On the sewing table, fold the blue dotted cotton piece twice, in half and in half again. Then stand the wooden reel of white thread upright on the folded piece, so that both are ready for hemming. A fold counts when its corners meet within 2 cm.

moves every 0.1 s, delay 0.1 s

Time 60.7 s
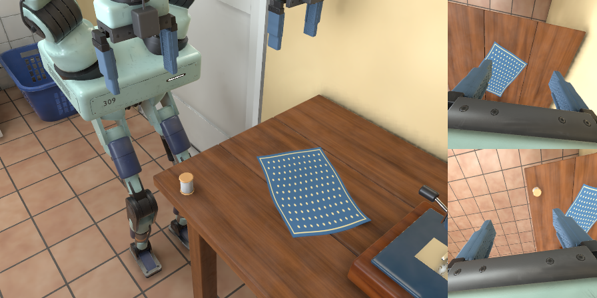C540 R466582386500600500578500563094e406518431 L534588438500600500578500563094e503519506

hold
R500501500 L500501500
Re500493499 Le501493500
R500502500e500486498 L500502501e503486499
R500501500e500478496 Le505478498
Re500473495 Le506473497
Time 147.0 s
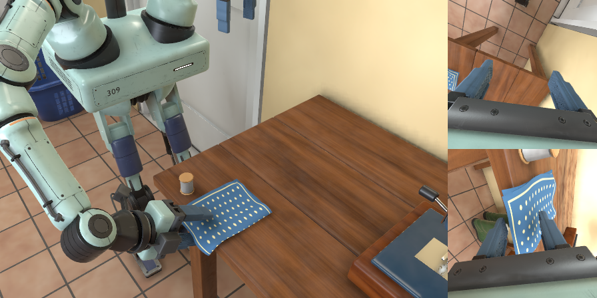C540 R489651368567553551542415532052e408580386 L505594474500600500559500581091e498502540

R498498499500500500483
R497496498500500500469
R496493497
R496492497501500500485
R495494496
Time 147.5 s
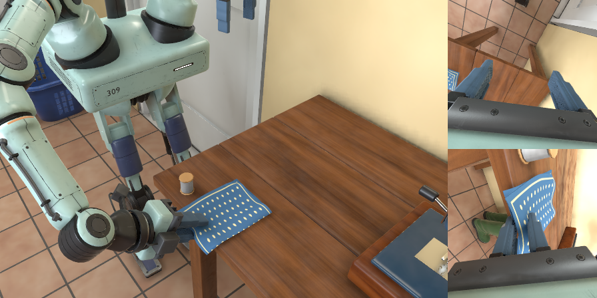C540 R488650368567553551542415532021e407579386 L505594474500600500559500581091e498502540

R495496496500500500493
R495499496500500500493
R496500497500500500493
R498501498
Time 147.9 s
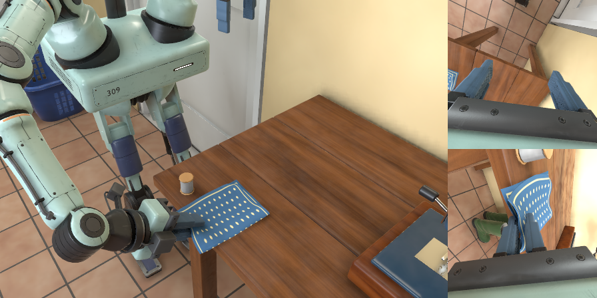C540 R486649366567553552542415532014e407579386 L505594474500600500559500581091e498502540

hold
hold
hold
R502500502503500496516 L499510480500502501496
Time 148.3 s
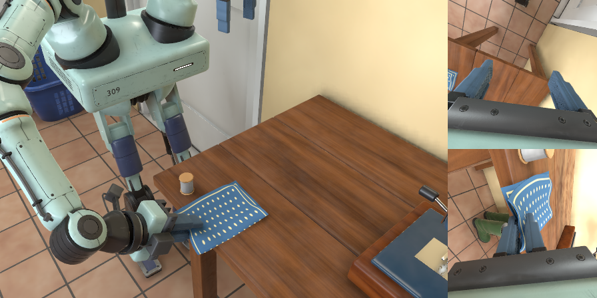C540 R486649366567553552542415532014e407579386 L505594474500600500559500581091e498502540

R503501503506500492522 L499521460499504501489
R503502502509500487500 L498530442499506501500
R502503500511500485505 L498534435499506500493
R501504500512500484500 L498534435499506501500
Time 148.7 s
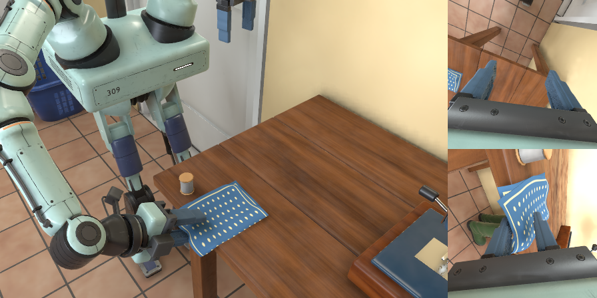C540 R486649367570548554538412529036e407584386 L505597467499600500561501579080e498499527

R500505500511500485500 L499535435499507501493
R499504500508500489500 L499534435499507501500
L498535434498507501493
R499500500502500497500 L498534434498507501500
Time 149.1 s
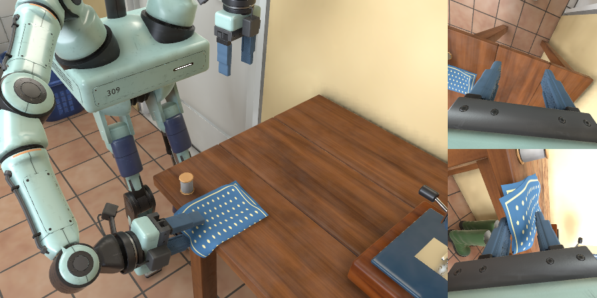C540 R487651366576527559522404516041e411598389 L505609444498600499567501574066e497502500

L498535435498507501492
L498534435498507501500
R500500500 L498535435498506501494
L498534434498506501500
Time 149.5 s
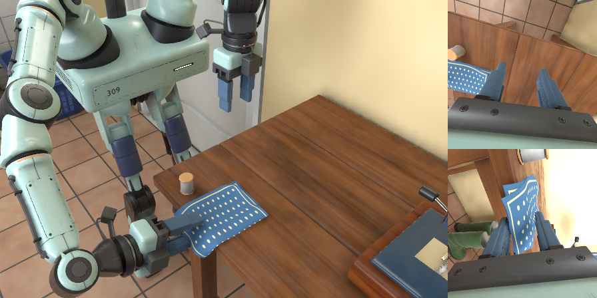C540 R486651366577524559519403515041e412600390 L505620423497600498573503569051e497512479

L498534435499506501492
L498534435499507501500
L498532438499506501500
L499524455
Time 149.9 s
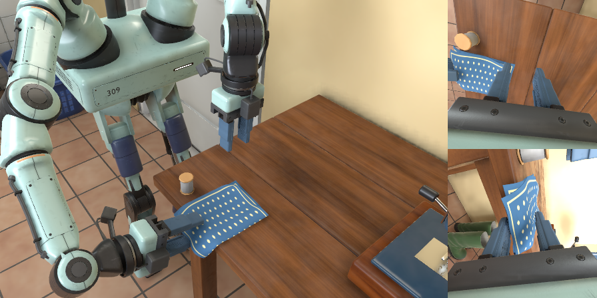C540 R486651366577524559519403515041e412600390 L504631402496600498577504563037e497527462

L499513474499503500500
hold
hold
L500500500499500500500
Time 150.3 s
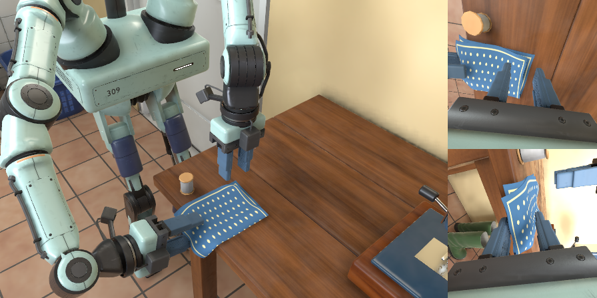C540 R486651366577524559519403515041e412600390 L504637391496600498580505560037e497538455

L500500500
hold
hold
L499513498500503500500
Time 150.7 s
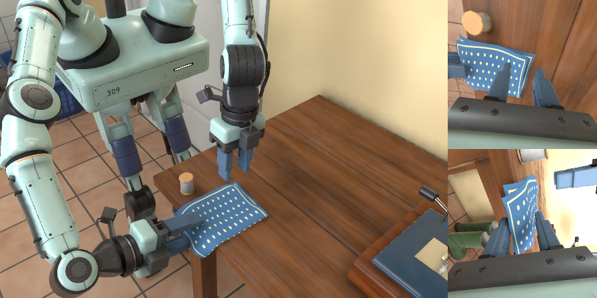C540 R486651366577524559519403515041e412600390 L504637391496600497580506560037e497538455

L498525497500506500500
L498532497500507500500
L499529498500505500500
L500521499500503500500
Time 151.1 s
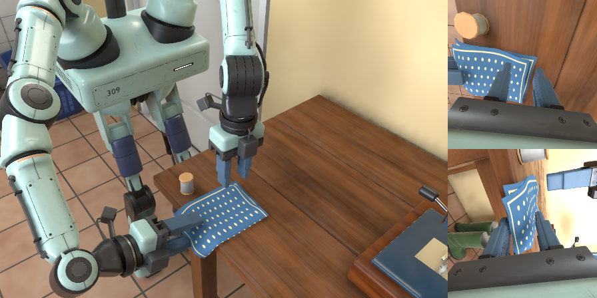C540 R486651366577524559519403515041e412600390 L503643390495600497582505556037e497542453

L500515500
L500509500
L500504500500500500497
L501502501
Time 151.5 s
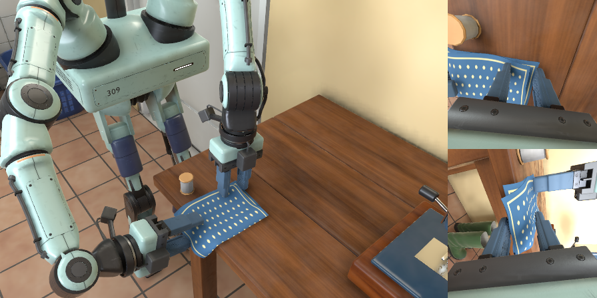C540 R486651366577524559519403515041e412600390 L503649390495600497584505554037e497546451

L502501501499500500492
L502501502499500501500
L503501502499500501496
L503501502
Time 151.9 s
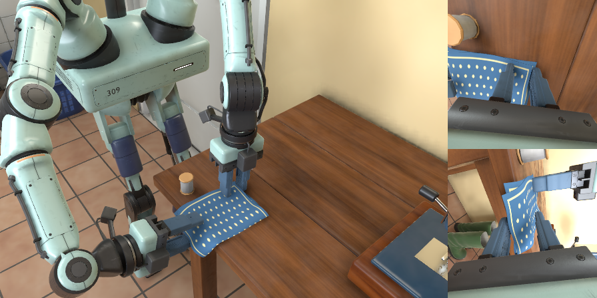C540 R486651366577524559519403515041e412600390 L504649390495600497584506554029e498545451

L503501502499500502496
L504501502
L504501502499500502500
hold
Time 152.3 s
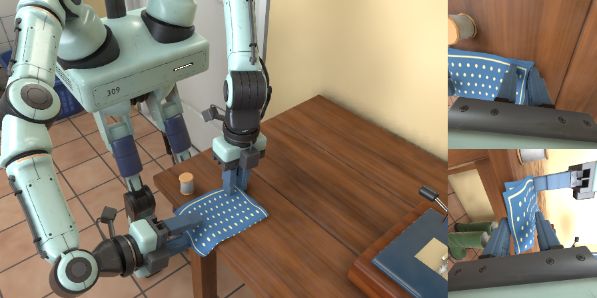C540 R486651366577524559519403515041e412600390 L504649391494600496584507554021e499545452

hold
hold
R499500502500503500497
R498499505500504500493
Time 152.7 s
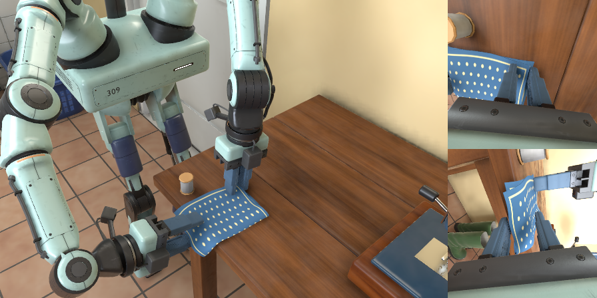C540 R486651367577524559519403515041e412600390 L505649391493600495584509554020e500545453

R497497505500505500500
R497495503500504500496
R497494500
R496493498500502500493
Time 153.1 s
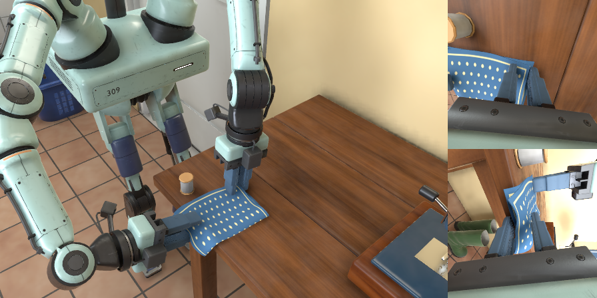C540 R486650368580524556520403514030e405595388 L505649391493600495584509554020e500545453

R496492497
R495493496
R497495497
hold
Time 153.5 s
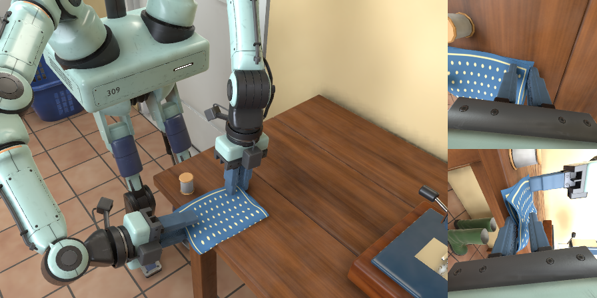C540 R484648367581524554520403513023e402593388 L505649391493600495584509554021e500545453

hold
hold
R498499499503500496500
R497498498505500492500
